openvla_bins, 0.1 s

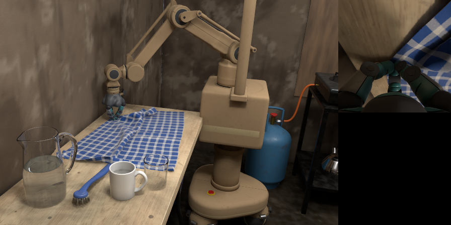R -270 18 1562, -3 94 35, 62 29 -72, 0, tips 0 -12 116, 8 5 119, -8 5 119. Camera 592, 4 -94 -35

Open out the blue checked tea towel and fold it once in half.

123 127 129 128 128 128 0 128 128 128 128 128 128 128 128 128
